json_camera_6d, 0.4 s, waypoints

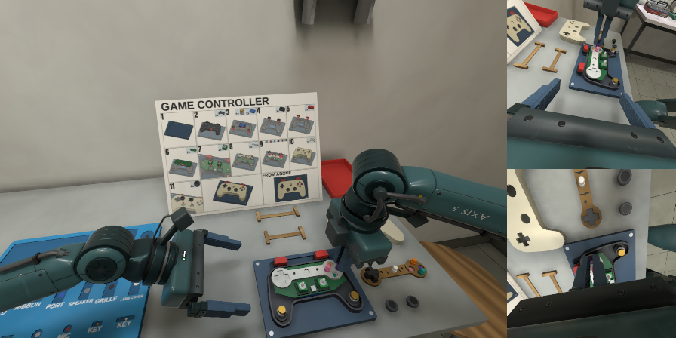R 172 179 436, 0 81 58, 17 57 -80, 7. L -29 187 404, 85 33 41, 16 57 -80, 110. Base. Head 0 36. Camera 450, 0 -81 -58
{"right": {"position": [0.172, 0.179, 0.436], "rotation": [0.985, -0.101, 0.143, 0.175, 0.574, -0.800], "gripper": 0.007}, "left": {"position": [-0.029, 0.187, 0.404], "rotation": [0.494, -0.752, -0.437, 0.163, 0.574, -0.803], "gripper": 0.110}, "base": [0.000, 0.000, 0.000], "head": [-0.001, 0.620]}

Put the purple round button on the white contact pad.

{"right": {"position": [0.172, 0.181, 0.437], "rotation": [0.985, -0.101, 0.142, 0.174, 0.573, -0.801], "gripper": 0.022}, "left": {"position": [-0.029, 0.187, 0.404], "rotation": [0.494, -0.752, -0.436, 0.163, 0.573, -0.803], "gripper": 0.110}, "base": [0.000, 0.000, 0.000], "head": [0.000, 0.620]}
